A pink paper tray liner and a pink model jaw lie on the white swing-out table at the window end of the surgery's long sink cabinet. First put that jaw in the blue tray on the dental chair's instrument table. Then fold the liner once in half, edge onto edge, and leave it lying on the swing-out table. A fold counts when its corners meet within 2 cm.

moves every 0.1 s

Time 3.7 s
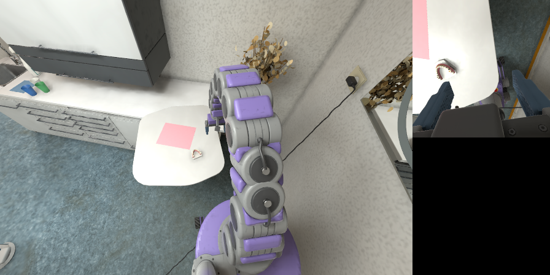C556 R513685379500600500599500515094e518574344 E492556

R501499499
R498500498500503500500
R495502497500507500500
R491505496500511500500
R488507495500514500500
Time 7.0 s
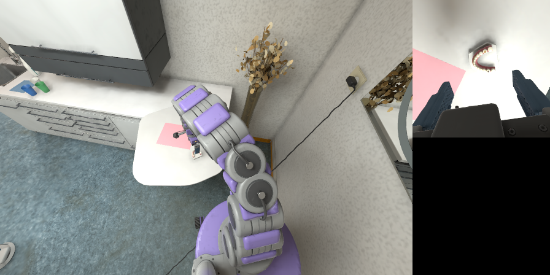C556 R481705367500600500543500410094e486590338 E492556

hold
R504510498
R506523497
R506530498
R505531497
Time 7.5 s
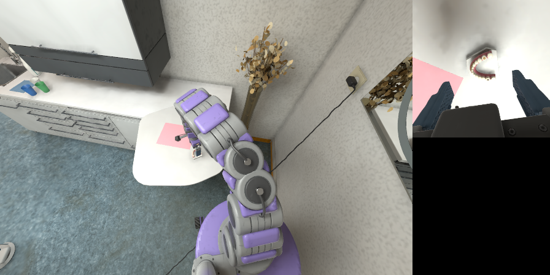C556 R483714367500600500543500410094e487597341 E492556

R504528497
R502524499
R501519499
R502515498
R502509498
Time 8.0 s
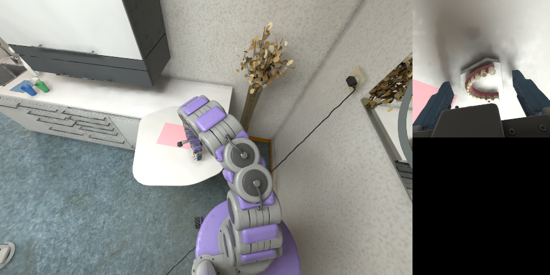C556 R483727367500600500543500410094e488608345 E492556

R501504498
hold
R501499499500500500460
R501499499500500500460
R501499499500500500460
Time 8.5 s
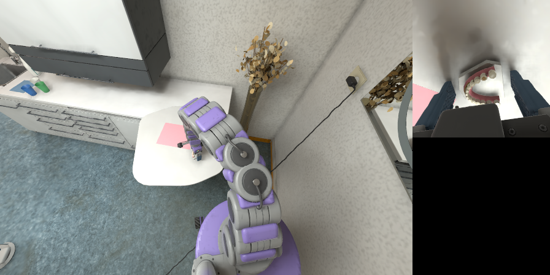C556 R483729366500600500543500410083e487610345 E492556

R501499499500500500460
R501498499500500500460
R502498499500500500460
R501498499500500501490
R501498499500500501490
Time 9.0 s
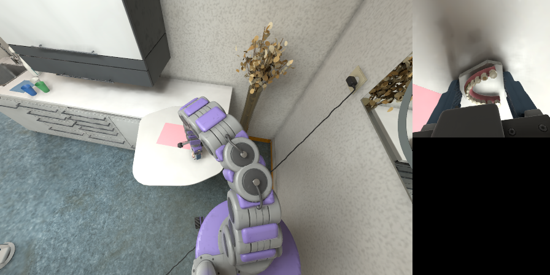C556 R483729366500600500543500410066e488609345 E492556

R501499499500500500490
hold
hold
hold
hold
R501485499
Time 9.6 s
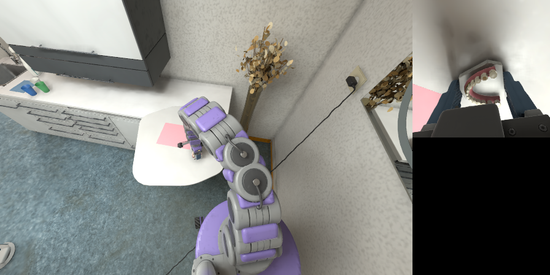C556 R484728366500600500543499410066e488610345 E492556

R501470499
R503456498
R506451497500499500500
R512457496500494500500
R519467492500489499500
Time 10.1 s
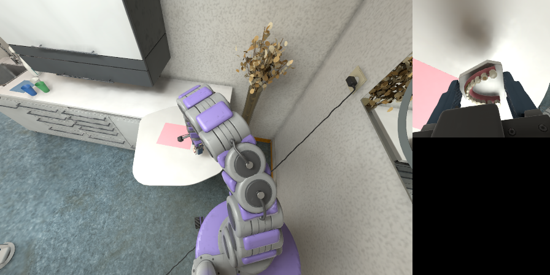C556 R487707364500600500549500413066e490591340 E492556

R524475491500486499500
R528481489500485500500
R531485487500484500500
R531485487500483499500
R531485485500483499500
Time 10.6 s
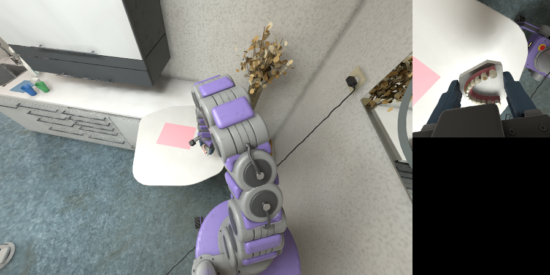C556 R502698358500600500572500431066e502580337 E492556

R532485485500484500500
R531485487500484500500
R532486486500483499500
R532486486500483499500
R532485486500483499500
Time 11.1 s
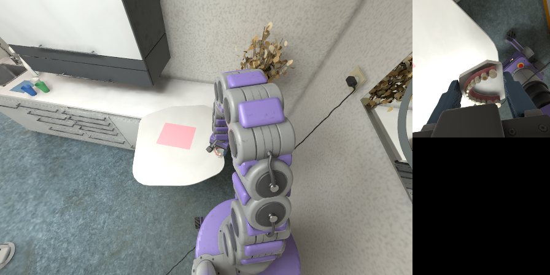C556 R518691350500600501590501457066e518572332 E492556

R532485486499483499500
R532486485499483500500
R532486486500484500500
R532485486500484499500
R531486486500483499500
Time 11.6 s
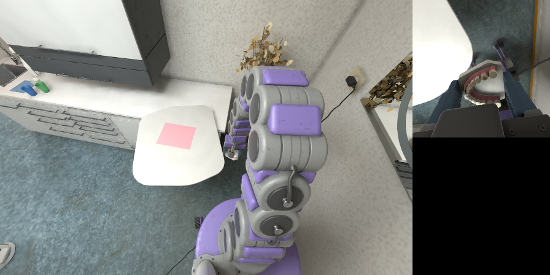C556 R535684343500600500599500487066e534565326 E492556

R531486485500483500500
R530486485500484500500
R528487487500485499500
R522490491499488499500
R515492494499492499500
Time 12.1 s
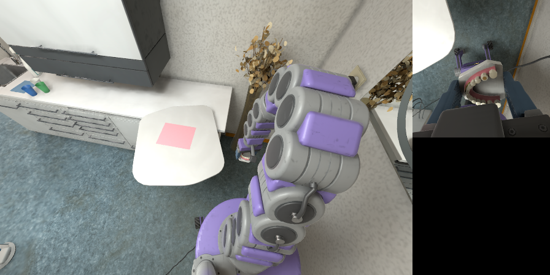C556 R548679337500600499599500513066e549560318 E492556

R508495497
R502497499501499500500
R500498500
hold
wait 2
R499498499
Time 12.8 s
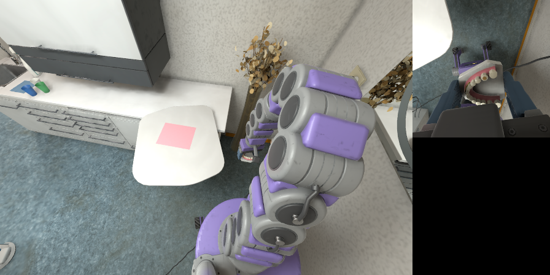C556 R549678336500600500599500515066e551559316 E492556

R498498498
hold
R499499499
hold
hold
E504500
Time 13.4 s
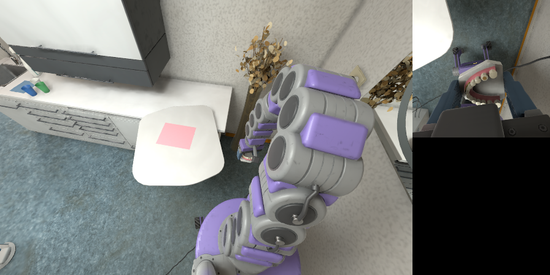C556 R549679336500600500599500515066e550559316 E492556

E517498
R500498499 E538496
E562493
E587491
E609489
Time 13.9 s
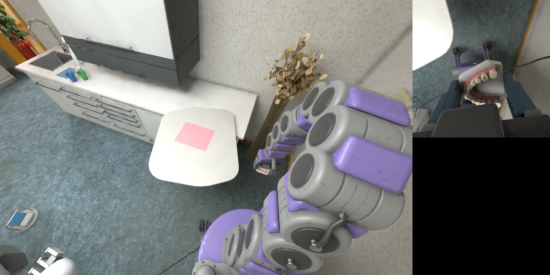C555 R572679322500600500600500492066e569559302 E505554

E629487
E647485
E661483
E671482
E677482
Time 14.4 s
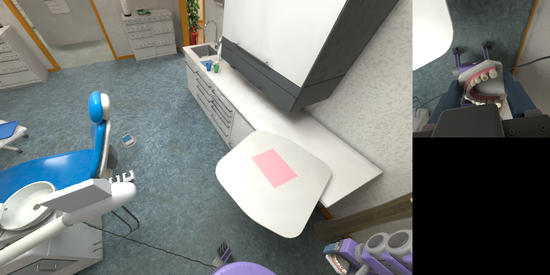C550 R618681240500600500564500423066e602561229 E551550

E680482
E678482
E672482
E662483
E648484
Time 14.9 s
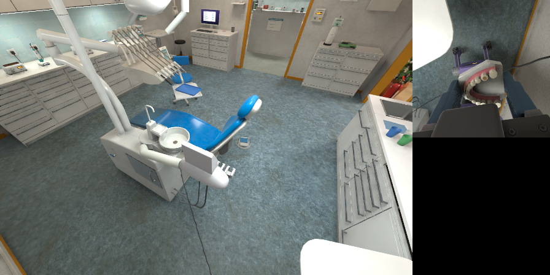C544 R579683137500600500474500403066e560564143 E606544

E630486
E610489
E587491
E563494
E537496
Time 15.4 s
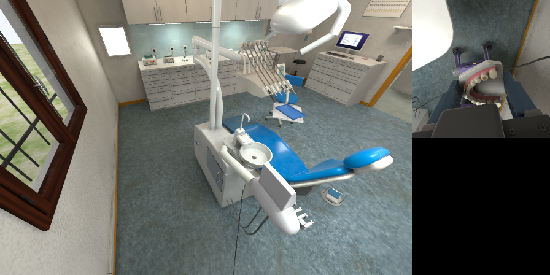C541 R517685107500600500425500434066e505565123 E639540

hold
hold
hold
hold
hold
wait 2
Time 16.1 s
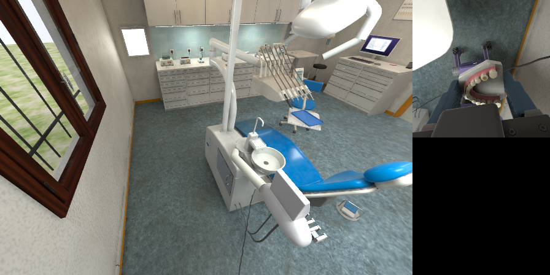C540 R509685106500600500421500439066e499565123 E643540

B496500498
B488501494
B478503490
B469504486
B461505481
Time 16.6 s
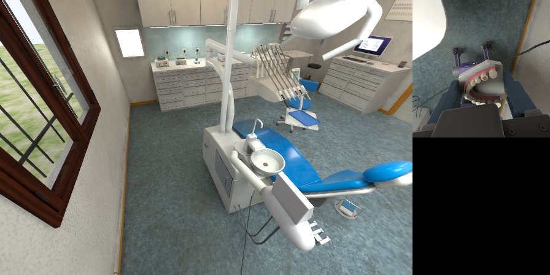C540 R509685107500600500421500439066e500565122 E643540

B453506478
B446507475
B441508472
B437508470
B434509469
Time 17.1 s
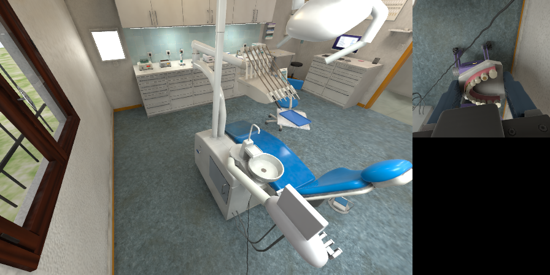C540 R510685107500600500421500439066e502565121 E643540

B433509468
B432509468
B433509469
B435509469
B439508471
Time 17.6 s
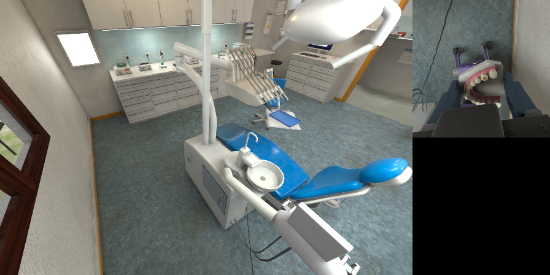C540 R510685106500600500421500439066e502566120 E643540

B445507474
B451506477
B458505480
B466504484
B475503488
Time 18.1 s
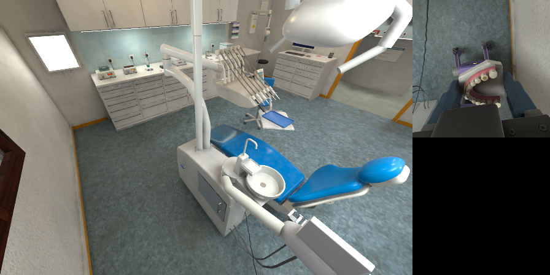C540 R510685106500600500421500439066e500566121 E643540

B484502492
B493501496
B497500499
B496500501
B493500501
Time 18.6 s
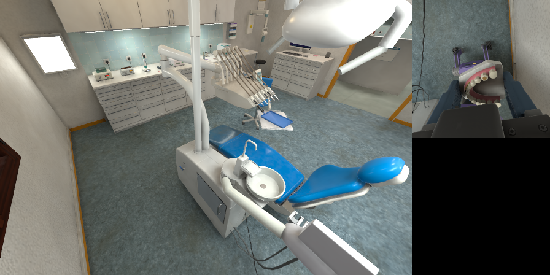C540 R509685106500600500421500439066e499566123 E643540

B489501500
B485501500
B482501500
B479501500
B475501500
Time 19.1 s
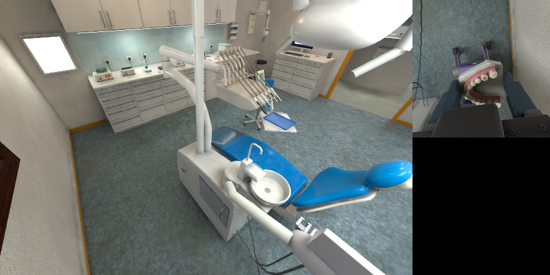C540 R509685106500600500421500439066e499565122 E643540

B472501500
B469502500
B465502500
B462502500
B460502500
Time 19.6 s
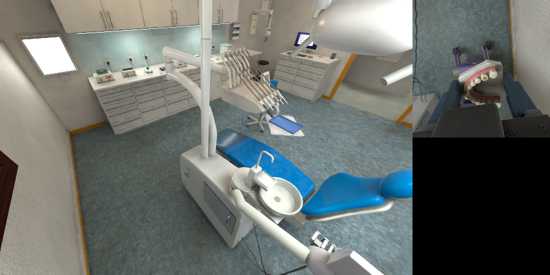C540 R509685106500600500421500439066e500565121 E643540

B457502500
B454502500
B451502500
B449502500
B446503500
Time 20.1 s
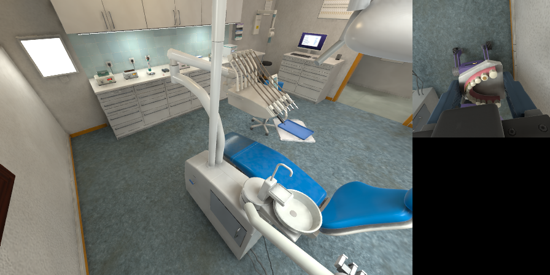C540 R509685106500600500421500439066e500565121 E643540

B444503500
B442503500
B439503500
B437503500
B436503500
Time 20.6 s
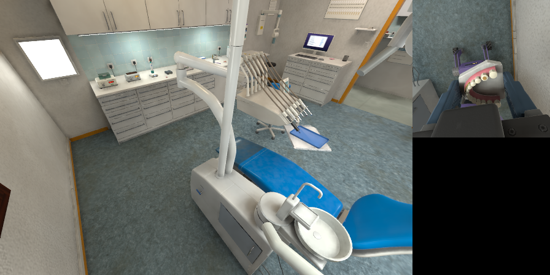C540 R509685106500600500421500439066e501565120 E643540

B434503500
B432503500
B431503501
B429503501
B428503500
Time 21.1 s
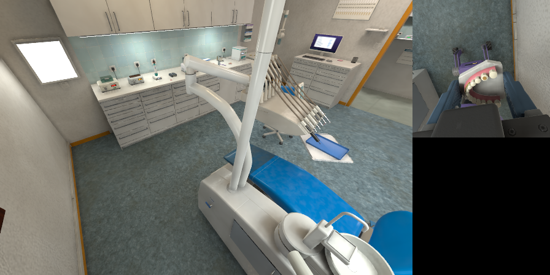C540 R509685106500600500421500439066e501565120 E643540

B427504500
B426504500
B425504500
B425504500
B424504500
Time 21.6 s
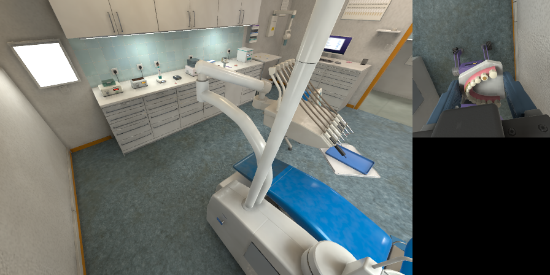C540 R509685106500600500421500439066e501566119 E643540

B424503500
B424503500
B424504500
B425504500
B425504500
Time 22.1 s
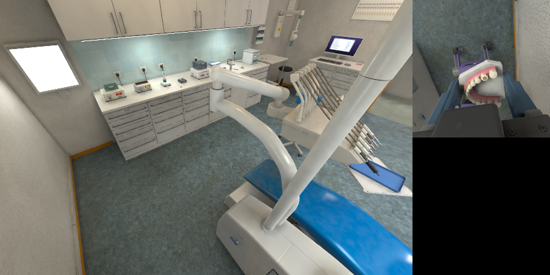C540 R510685106500600500421500439066e501566119 E643540

B425503500
B426503500
B426504500
B428504500
B429503500
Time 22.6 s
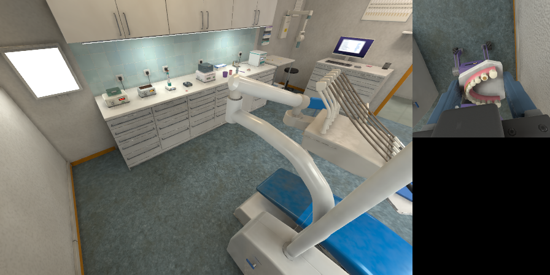C540 R510685106500600500421500439066e501565119 E643540

B430503500
B431503501
B433503501
B435503500
B437503500
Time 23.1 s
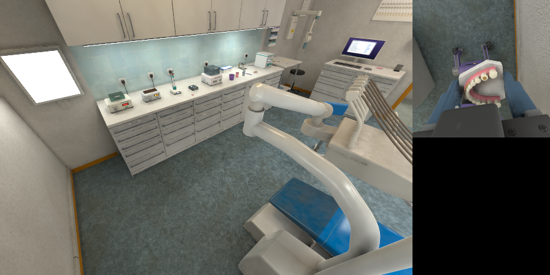C540 R510685106500600500421500439066e501566120 E643540

B438503500
B440503500
B443503500
B446503500
B448503500
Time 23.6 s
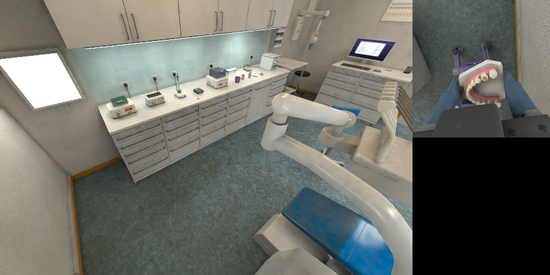C540 R510685106500600500421500439066e500566120 E643540

B450502500
B452502500
B455502500
B458502500
B461502500
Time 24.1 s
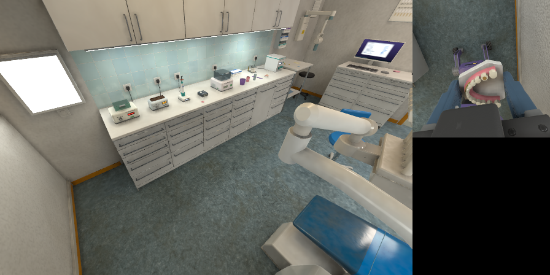C540 R510685106500600500421500439066e500565121 E643540

B465502500
B468502500
B471501500
B473501500
B477501500
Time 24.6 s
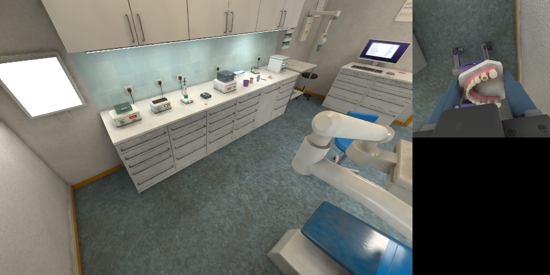C540 R510685106500600500421500439066e500566122 E643540

B480501500
B484501500
B487501500
B490501500
B494500500
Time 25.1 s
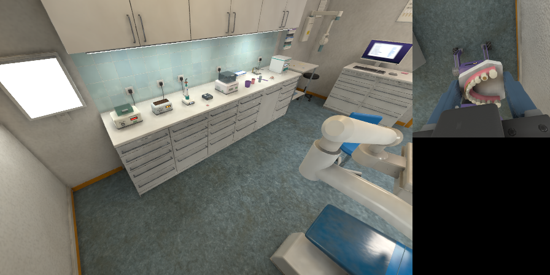C540 R510685106500600500421500439066e499566122 E643540

B497500500
B496501500
B490503500
B481505500
B472507500
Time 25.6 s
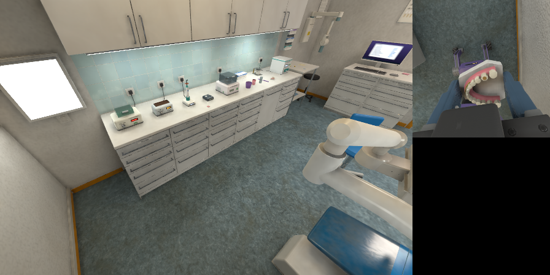C540 R510685107500600500421500439066e500566122 E643540

B464510500
B456512500
B450513501
B444514501
B440516500
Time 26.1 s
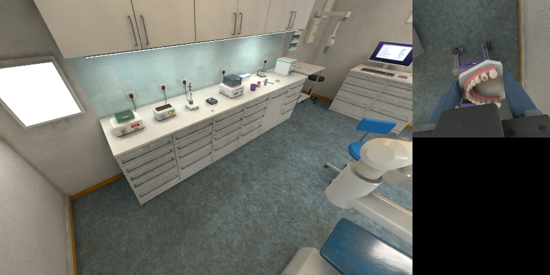C540 R510685107500600500421500439066e500565121 E643540

B436517500
B434517500
B433517500
B434517500
B435517500
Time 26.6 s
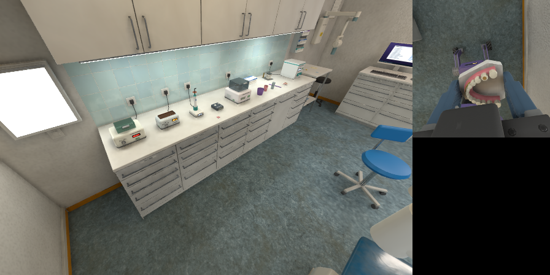C540 R510685106500600500421500439066e500565119 E643540

B438517500
B442516501
B447514501
B453512500
B460510500
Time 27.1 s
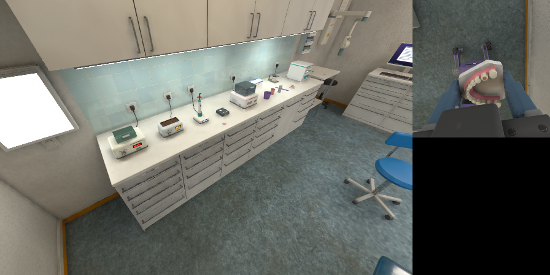C540 R509685106500600500421500439066e500565120 E643540

B468508500
B476506500
B484504500
B493502500
B496504500
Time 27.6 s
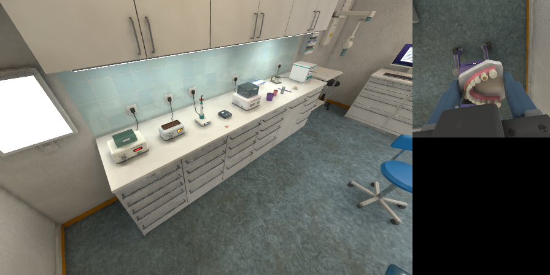C540 R510685106500600500421500439066e499565122 E643540

B491510500
B483517500
B476524501
B469531501
B463536501
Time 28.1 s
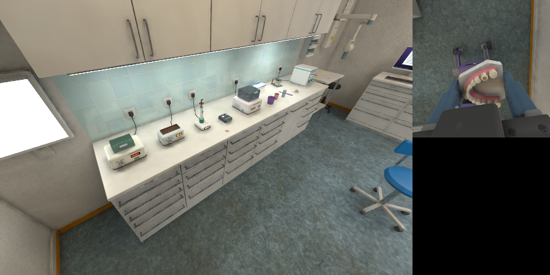C540 R511686108500600500421500439066e501566123 E643540

B459539501
B455542501
B453545501
B452546501
B452545501
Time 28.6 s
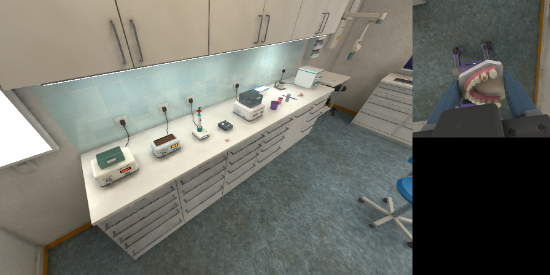C540 R510685107500600500421500439066e499565120 E643540

B453544501
B456542501
B460539501
B465534501
B470528501
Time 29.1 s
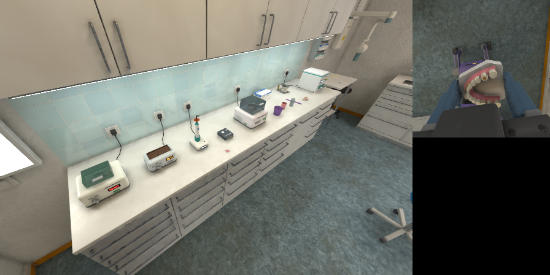C541 R509685106500600500421500439066e498565119 E643540

B477521500
B485515500
B492508500
B497505500
B498509500
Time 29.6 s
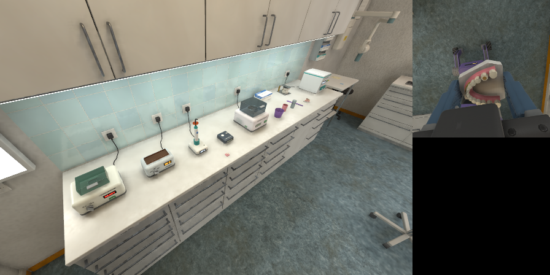C540 R509685106500600500421500439066e497566122 E643540

B496519500
B493530500
B490539500
B488547500
B486553500
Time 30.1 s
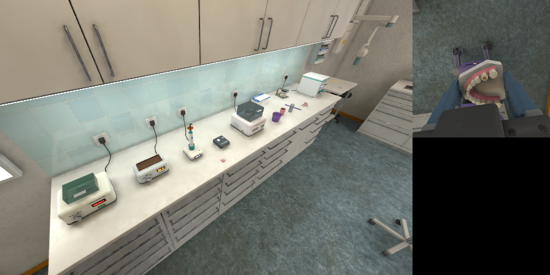C540 R512686108500600500421500439066e501566123 E643540

B484557500
B483561500
B483563499
B483565499
B483565500
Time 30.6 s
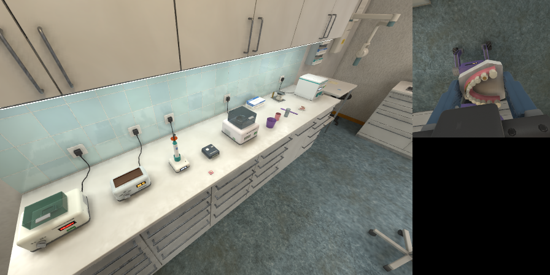C540 R510685107500600500421500439066e498565121 E643540

B483563500
B484559500
B485554500
B487548500
B489541500
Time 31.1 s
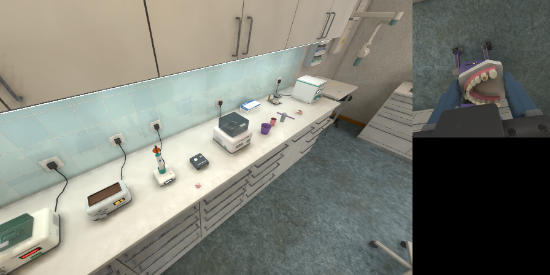C541 R509685106500600500421500439066e496565120 E643540

B491533500
B494524500
B497514500
hold
B500504500
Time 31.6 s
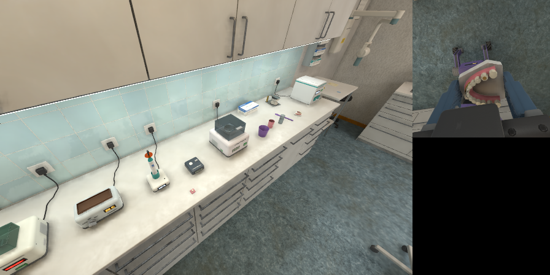C541 R508685105500600500421500439066e495565120 E643540

B500509500
B501515500
B501521500
B501527499
B502532499
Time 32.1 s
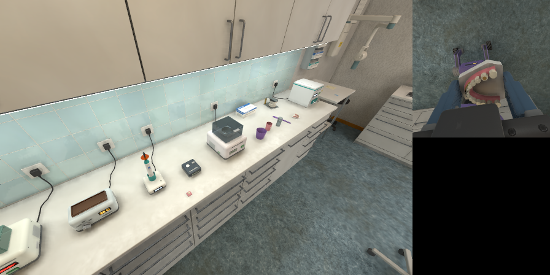C540 R511685107500600500421500439066e500566124 E643540

B502537500
B502541500
B502546500
B502550500
B503554499
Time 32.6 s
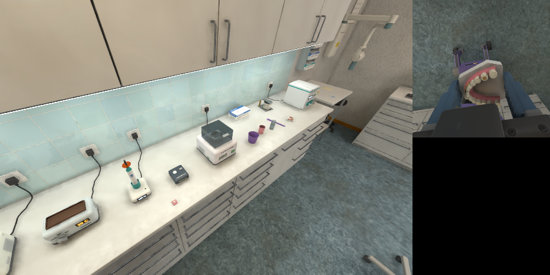C540 R511685107500600500421500439066e499566123 E643540

B503558499
B503562500
B503565500
B503567499
B504569499
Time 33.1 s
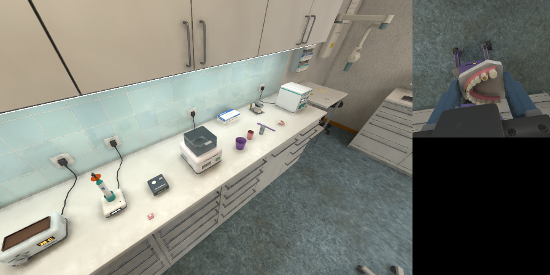C540 R510685107500600500421500439066e497565122 E643540

B504571500
B503573500
B503573499
B504573499
B504573500
